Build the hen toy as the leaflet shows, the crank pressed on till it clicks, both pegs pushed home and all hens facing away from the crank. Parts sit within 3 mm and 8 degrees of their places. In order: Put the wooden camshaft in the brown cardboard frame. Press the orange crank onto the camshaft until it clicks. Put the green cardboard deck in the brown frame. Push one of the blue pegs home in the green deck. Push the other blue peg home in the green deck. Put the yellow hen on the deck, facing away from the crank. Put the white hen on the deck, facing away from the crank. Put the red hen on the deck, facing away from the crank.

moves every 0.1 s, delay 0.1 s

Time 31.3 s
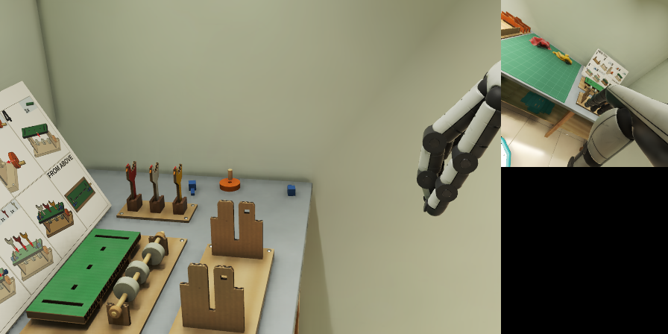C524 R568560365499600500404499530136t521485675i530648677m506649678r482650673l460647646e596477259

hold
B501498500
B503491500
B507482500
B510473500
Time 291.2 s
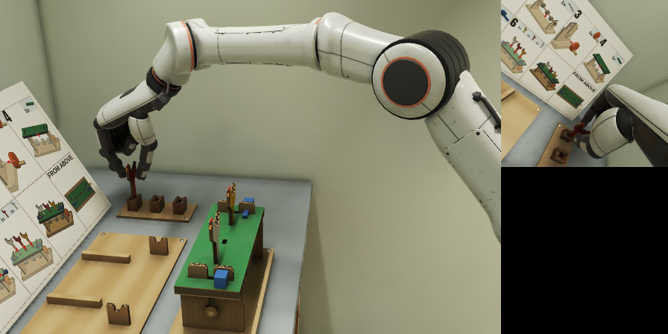C524 R440608493499599514402496521005t521547676i522586678m509562605r486557594l470556584e556542420

hold
Rt500504500i501495500
hold
Ri501494500
Rt500503500i501494500
Rt499503500i500495500
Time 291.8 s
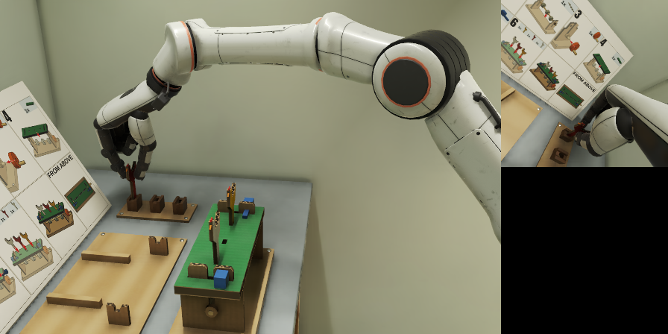C524 R440608493499599514402496521000t522551676i523581678m509562605r486557594l470556584e556541420

Ri501494500
Rt500499500i500498499
Rt501503499i501495498m500500499r500500499l500500499
Rt501507498i501493497m500500496r500500496l500500496
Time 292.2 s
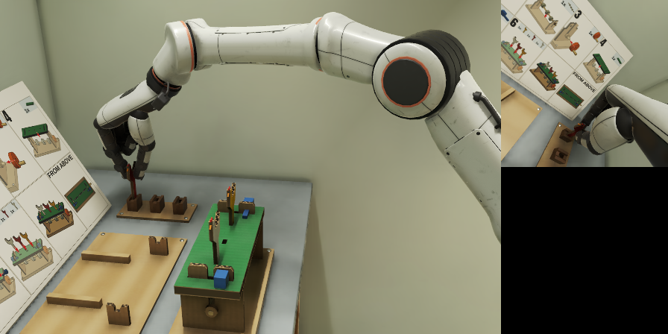C524 R440608493499599514402496521000t521552677i523577679m509562605r486557594l470556584e556541420

Rt501509497i501492497m500499495l501501496
Rm500500495r500500496l501501496
Rt501508498m500500495r500500496l501501496
Rm500500495r500500496
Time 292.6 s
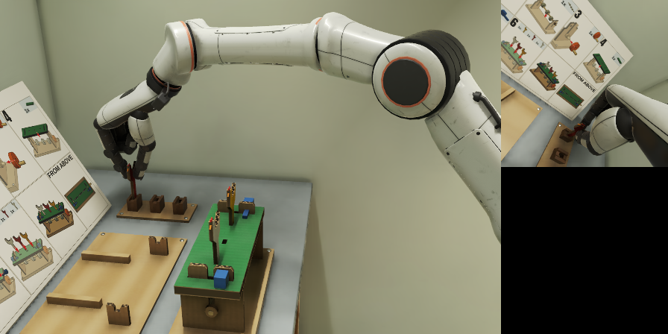C524 R440608493499599514402496521000t521553676i523576678m509561601r486557590l470557580e556542420

Rm500500496r500501496l500501497
Rm500500496r500501496l500501497
R501498500m500500496r500501496l500501497
R501496500
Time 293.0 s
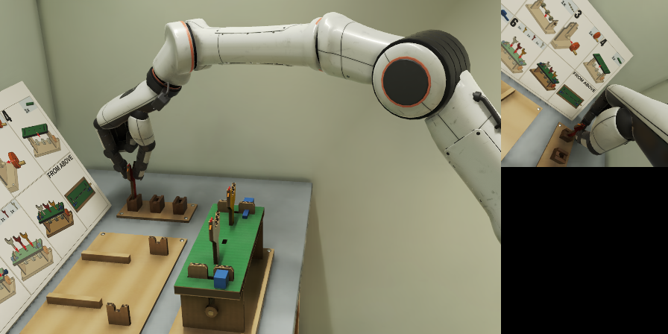C524 R440608493499599514402496521000t521553676i523576678m509562595r486557585l470558576e556541420

R501494499500501500500m500501496r500501497l500501497
R500491499
R500489499
R501489499500501500500m500501498r499502499
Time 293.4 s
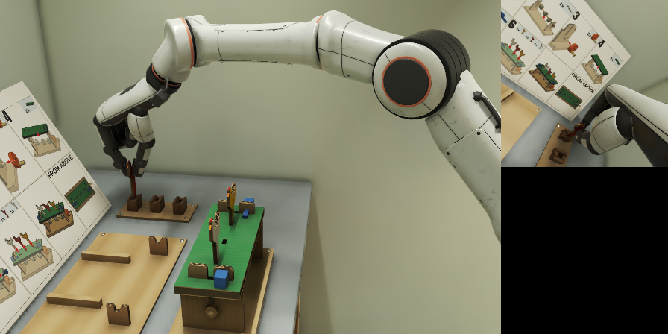C524 R440606493499599514403496522000t521553676i523576678m509563591r486558581l469559573e556541420

R501487500
R501483500
R501480500r500502499
R501477499
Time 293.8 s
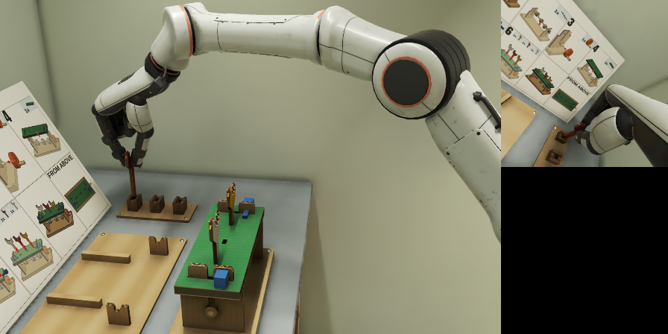C524 R440600493500599514403496523000t521553676i523576678m509564589r486560580l469559572e556541420

R502473498
R504471496
R508473489
R513478480
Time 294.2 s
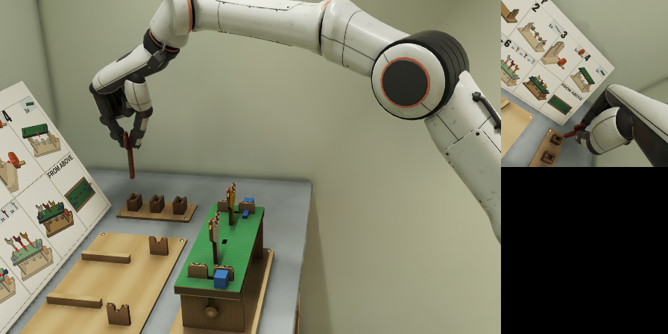C524 R441590493499599514403496523000t521553676i523576678m509564589r486561579l469559572e556541420

R516483473
R517489469
R517493468
R518494468
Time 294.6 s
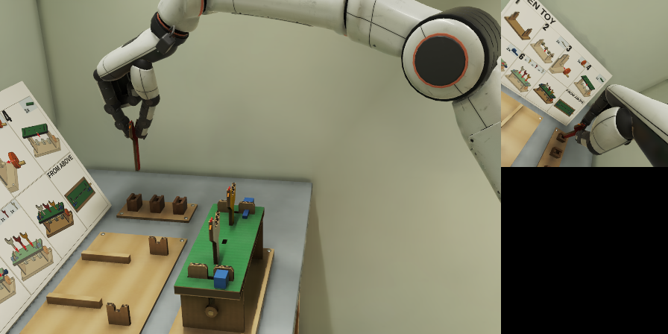C524 R447582482499599515403496523000t521553676i523576678m509564589r486561579l469559572e564532412

R519494468
R519495469
R518495469
R518495469
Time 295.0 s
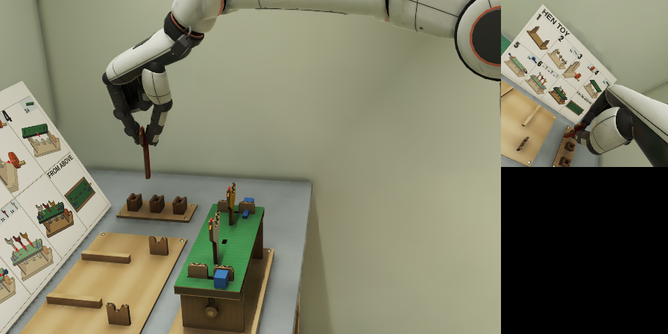C524 R454580469499599515403495523000t521553676i523576678m509564589r486561579l469559572e575524402

R518495470
R518495470
R519494470
R519494470
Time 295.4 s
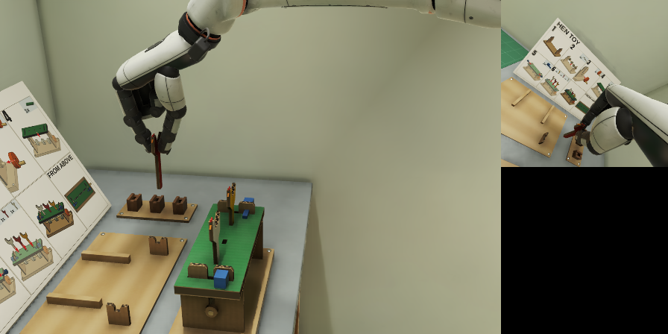C524 R462579455499599515403495523000t521553676i523576678m509564589r486561579l469559572e586519393

R519494470
R518494470
R519494470
R520494470
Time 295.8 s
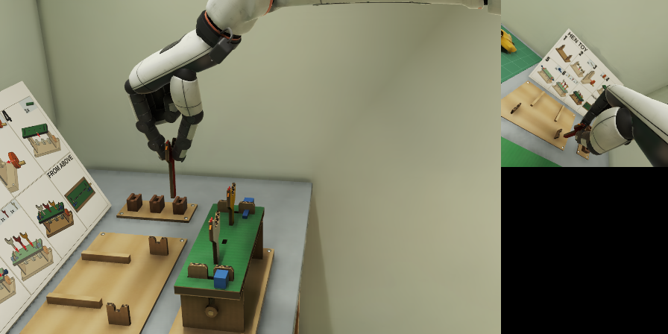C524 R470577442499599515403495523000t521553676i523576678m509564589r486561579l469559572e597517386

R521495472
R524497474
R526498477
R528498480
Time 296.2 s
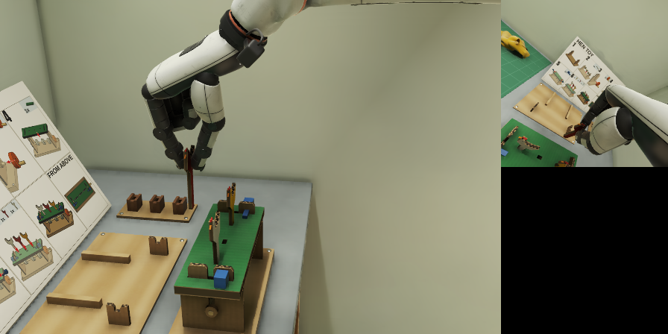C524 R479575430499599515403495523000t521553676i523576678m509564589r486561579l469559572e609516381

R525502484
R520507489
R513511494
R506511498
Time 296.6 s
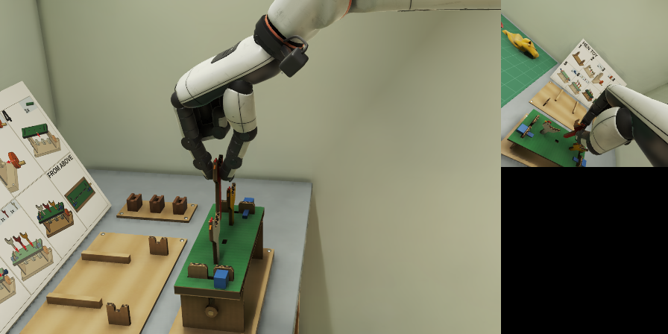C524 R490576422499599515403495523000t521553676i523576678m509564589r486561579l469559572e621518377

R501510500
R499507500
R500504500t501509497i501493498
hold
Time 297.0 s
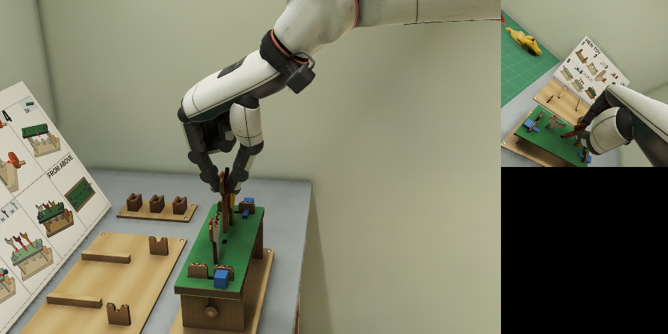C524 R491580422499599514403496523000t521553676i523576678m509564589r486561579l469559572e622518377

hold
hold
hold
hold
